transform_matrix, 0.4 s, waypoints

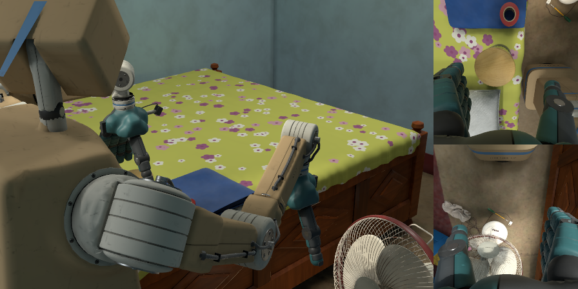R 606 25 128, -11 0 -99, 1 100 0, 156, tips 0 -96 181, 43 93 184, 14 93 184, -14 93 184, -43 93 184. L 423 464 226, 0 0 -100, 0 -100 0, 156, tips 0 97 180, 43 -93 183, 14 -93 183, -14 -93 183, -43 -93 183. Camera -193 -744 854, 56 73 -39, 79 -62 -3
right matrix: -0.994 0.006 -0.113 0.606 0.005 1.000 0.004 0.025 0.113 0.003 -0.994 0.128; gripper: 0.156; thumb: 0.000 -0.096 0.181; index: 0.043 0.093 0.184; middle: 0.014 0.093 0.184; ring: -0.014 0.093 0.184; little: -0.043 0.093 0.184
left matrix: 1.000 -0.002 -0.003 0.423 -0.002 -1.000 -0.001 0.464 -0.003 0.001 -1.000 0.226; gripper: 0.156; thumb: 0.000 0.097 0.180; index: 0.043 -0.093 0.183; middle: 0.014 -0.093 0.183; ring: -0.014 -0.093 0.183; little: -0.043 -0.093 0.183

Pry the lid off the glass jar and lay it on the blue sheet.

right matrix: -0.994 0.005 -0.107 0.605 0.005 1.000 -0.003 0.025 0.107 -0.004 -0.994 0.126
left matrix: 1.000 -0.001 -0.003 0.427 -0.001 -1.000 -0.001 0.469 -0.003 0.001 -1.000 0.222; thumb: 0.000 0.095 0.180; index: 0.043 -0.091 0.183; middle: 0.014 -0.091 0.183; ring: -0.014 -0.091 0.183; little: -0.043 -0.091 0.183
